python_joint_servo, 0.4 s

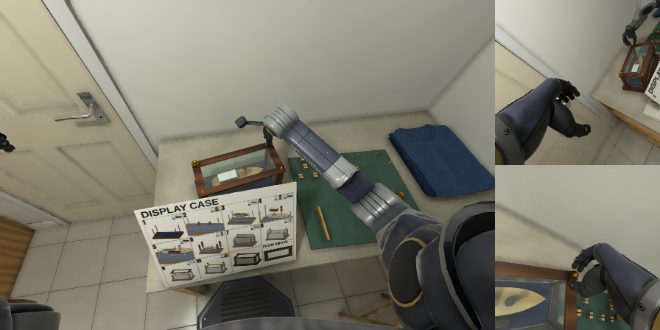R joints 32 42 -66 83 12 -75 48, 584 -155 984, 0 0 -100, 98 -20 0, 22, tips 14 28 124, 24 65 125, 6 66 125, -10 41 61, -22 40 55. L joints 94 67 -45 102 99 -94 -28, 378 413 1259, 18 -11 -98, -85 49 -21, 66, tips 15 -6 125, 21 -87 125, 4 -87 125, -12 -88 122, -27 -89 109. Torso joints 728. Base. Head -9 56. Camera 104 -8 1577, 54 -8 -84, -15 -99 0
right.servo_j([0.554, 0.740, -1.151, 1.451, 0.203, -1.314, 0.843])
right.gripper.move(0.022)
right.move_thumb(0.014, 0.028, 0.124)
right.move_index(0.024, 0.065, 0.125)
right.move_middle(0.006, 0.066, 0.125)
right.move_ring(-0.010, 0.041, 0.061)
right.move_little(-0.022, 0.040, 0.055)
left.servo_j([1.649, 1.172, -0.785, 1.772, 1.731, -1.644, -0.482])
left.gripper.move(0.066)
left.move_thumb(0.015, -0.006, 0.125)
left.move_index(0.021, -0.087, 0.125)
left.move_middle(0.004, -0.087, 0.125)
left.move_ring(-0.012, -0.088, 0.122)
left.move_little(-0.027, -0.089, 0.109)
torso.move(0.728)
base.move(0.000, 0.000, 0.000)
head.move(-0.149, 0.986)

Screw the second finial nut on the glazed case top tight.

right.servo_j([0.733, 0.843, -1.221, 1.368, 0.843, -1.047, -0.102])
right.gripper.move(0.024)
right.move_thumb(0.015, 0.027, 0.125)
right.move_index(0.024, 0.066, 0.126)
right.move_middle(0.006, 0.067, 0.125)
right.move_ring(-0.010, 0.041, 0.065)
right.move_little(-0.022, 0.040, 0.058)
left.servo_j([1.648, 1.172, -0.786, 1.770, 1.730, -1.644, -0.483])
left.move_middle(0.004, -0.088, 0.125)
left.move_little(-0.027, -0.090, 0.109)
